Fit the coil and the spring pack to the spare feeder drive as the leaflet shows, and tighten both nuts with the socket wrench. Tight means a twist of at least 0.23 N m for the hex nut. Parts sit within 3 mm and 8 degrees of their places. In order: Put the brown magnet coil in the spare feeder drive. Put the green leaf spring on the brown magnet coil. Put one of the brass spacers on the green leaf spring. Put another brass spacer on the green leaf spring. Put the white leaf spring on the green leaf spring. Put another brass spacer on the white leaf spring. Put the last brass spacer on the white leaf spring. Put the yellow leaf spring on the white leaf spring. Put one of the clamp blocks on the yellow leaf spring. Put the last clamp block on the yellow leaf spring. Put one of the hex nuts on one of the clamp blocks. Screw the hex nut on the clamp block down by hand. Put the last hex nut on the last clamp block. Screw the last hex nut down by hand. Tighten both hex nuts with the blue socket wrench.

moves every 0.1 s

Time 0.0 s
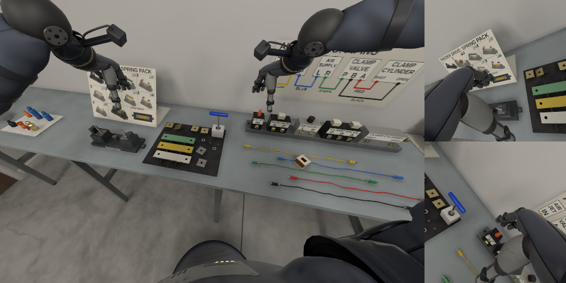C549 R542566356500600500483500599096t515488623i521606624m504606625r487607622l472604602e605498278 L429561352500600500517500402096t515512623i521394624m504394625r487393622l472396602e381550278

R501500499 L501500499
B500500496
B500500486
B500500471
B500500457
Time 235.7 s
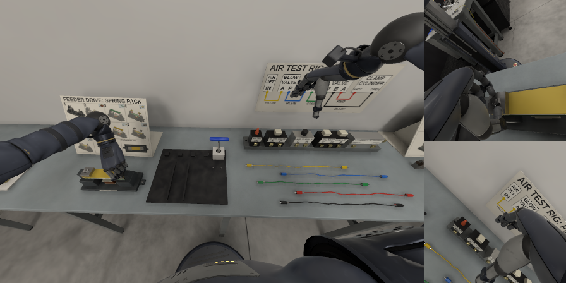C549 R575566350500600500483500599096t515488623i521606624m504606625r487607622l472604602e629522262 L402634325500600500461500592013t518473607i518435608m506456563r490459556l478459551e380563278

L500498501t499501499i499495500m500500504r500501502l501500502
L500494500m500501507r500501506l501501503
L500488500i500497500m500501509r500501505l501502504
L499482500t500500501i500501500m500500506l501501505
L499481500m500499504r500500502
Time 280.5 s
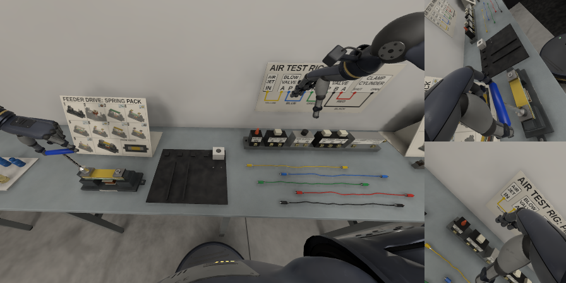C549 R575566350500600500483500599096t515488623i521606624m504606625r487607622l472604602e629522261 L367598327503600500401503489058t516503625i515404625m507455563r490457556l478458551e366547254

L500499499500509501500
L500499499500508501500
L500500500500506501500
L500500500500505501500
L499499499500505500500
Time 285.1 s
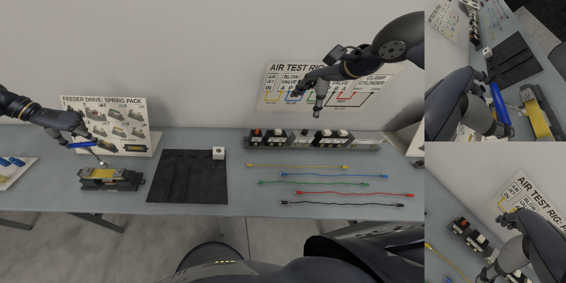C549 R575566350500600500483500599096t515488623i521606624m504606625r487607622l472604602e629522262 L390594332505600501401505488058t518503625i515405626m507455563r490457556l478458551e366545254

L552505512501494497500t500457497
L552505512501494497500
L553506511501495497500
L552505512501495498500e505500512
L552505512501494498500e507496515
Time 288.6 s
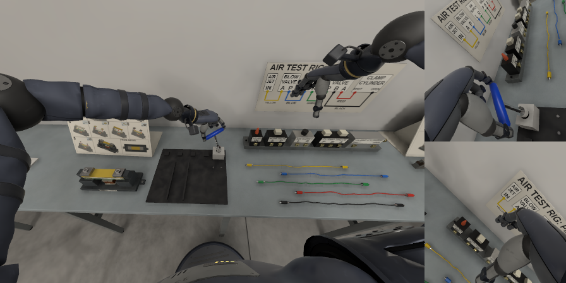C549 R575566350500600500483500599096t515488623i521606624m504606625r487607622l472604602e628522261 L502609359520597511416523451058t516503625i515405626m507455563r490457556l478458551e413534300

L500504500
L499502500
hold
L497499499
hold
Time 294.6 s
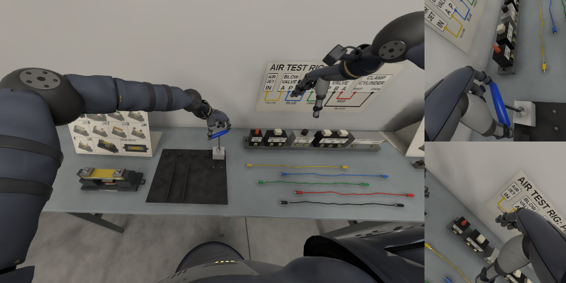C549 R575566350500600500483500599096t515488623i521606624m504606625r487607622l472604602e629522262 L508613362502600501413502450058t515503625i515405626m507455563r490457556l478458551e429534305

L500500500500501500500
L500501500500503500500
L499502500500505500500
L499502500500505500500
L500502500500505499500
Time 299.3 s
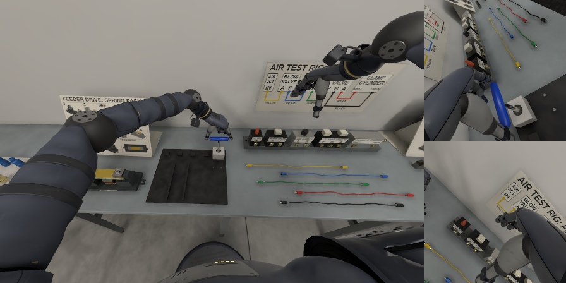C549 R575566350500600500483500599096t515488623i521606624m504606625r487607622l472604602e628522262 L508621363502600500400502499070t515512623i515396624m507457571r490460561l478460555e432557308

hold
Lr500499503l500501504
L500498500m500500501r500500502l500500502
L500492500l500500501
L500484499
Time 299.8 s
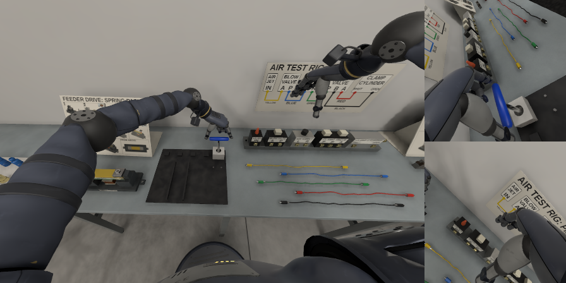C549 R575566350500600500483500599096t515488623i521606624m504606625r487607622l472604602e628522261 L508618363502600500400502499071t515512623i515396624m507457574r490460566l478461559e432556308

L499477498e495484500
L499474493e493479499
L499475486
L499477477
L499476467
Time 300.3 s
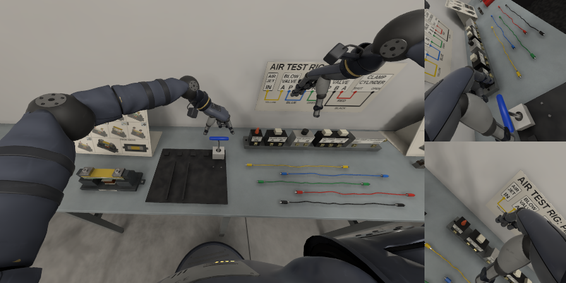C549 R575566350500600500483500599096t515488623i521606624m504606625r487607622l472604602e628521261 L507605355502600500400502499071t515512623i515396624m507457574r490460566l478461559e426546306

L498477461
L498478461e478475490
L499482467e483476490
L499488477e490483493
L500493486
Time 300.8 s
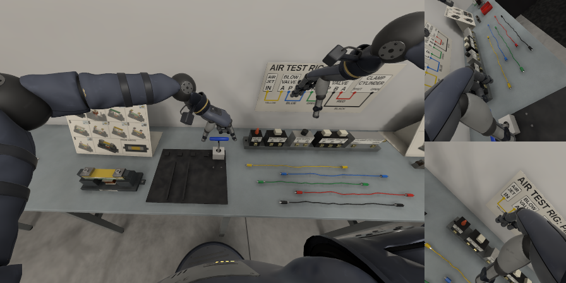C549 R575566350500600500483500599096t515488623i521606624m504606625r487607622l472604602e628522262 L507596339502600501400502499071t515512623i515396624m507457574r490460566l478461559e415534302

hold
hold
hold
hold
hold
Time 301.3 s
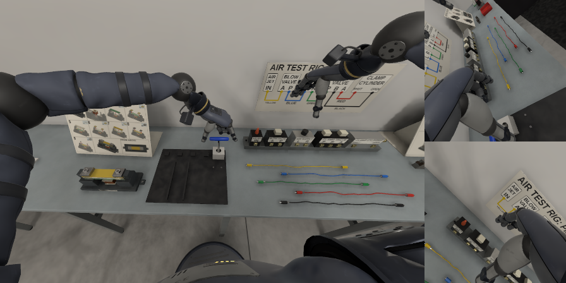C549 R575566350500600500483500599096t515488623i521606624m504606625r487607622l472604602e628522262 L507596338502600500400502499071t515512623i515396624m507457574r490460566l478461559e415534301

hold
hold
hold
hold
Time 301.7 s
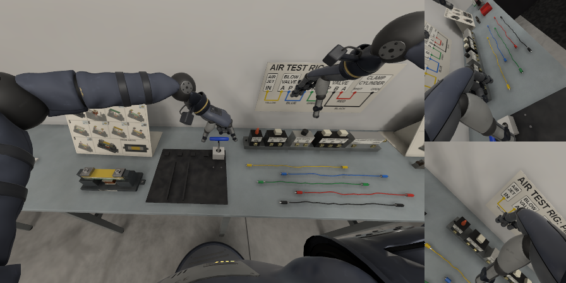C549 R575566350500600500483500599096t515488623i521606624m504606625r487607622l472604602e628522262 L507596338502600500400502499071t515512623i515396624m507457574r490460566l478461559e415534301

hold
hold
hold
hold
hold
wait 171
done
